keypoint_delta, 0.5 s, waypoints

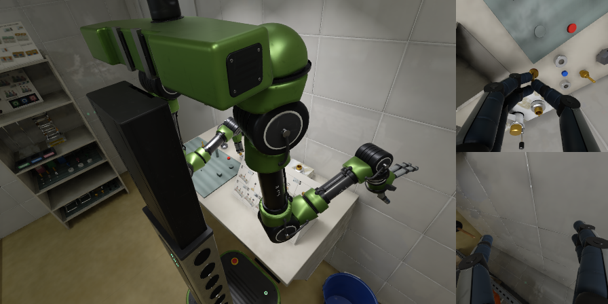R 537 645 544, 82 50 26, 44 -86 28, 126, tips 0 -75 146, 12 74 147, -12 74 147. L -20 778 1006, 12 99 7, 0 -7 100, 0, tips 0 7 145, 12 -8 147, -12 -3 146. Base. Camera 939, -7 61 79, 99 12 0

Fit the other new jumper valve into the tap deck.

R500500500t500500500i500500500m500500500 L648421515544488513543490513t500497499i500505498m500501499 B500500500
